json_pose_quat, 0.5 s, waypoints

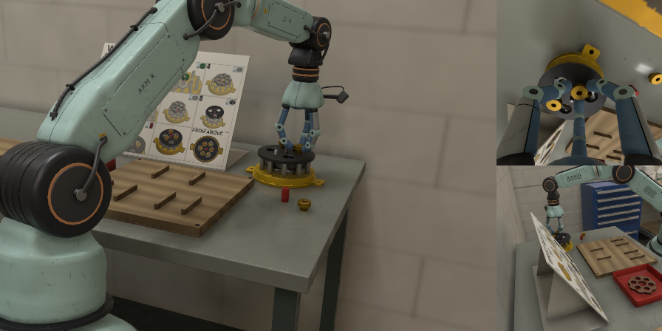R 469 -392 89, 0 0 -100, -88 47 0, 27, tips 0 -22 146, 19 10 146, -19 11 146. Base. Camera -703 -244 409, 95 -3 -31, -1 -100 6
{"arm": {"position": [0.469, -0.392, 0.089], "rotation": [0.001, -0.517, 0.856, -0.002], "gripper": 0.027, "thumb": [0.000, -0.022, 0.146], "index": [0.019, 0.010, 0.146], "middle": [-0.019, 0.011, 0.146]}, "base": [0.000, 0.000, 0.000]}

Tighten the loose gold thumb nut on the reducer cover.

{"arm": {"position": [0.468, -0.391, 0.089], "rotation": [0.001, -0.647, 0.763, -0.001], "gripper": 0.033, "thumb": [0.000, -0.025, 0.146], "index": [0.021, 0.012, 0.146], "middle": [-0.021, 0.012, 0.146]}}
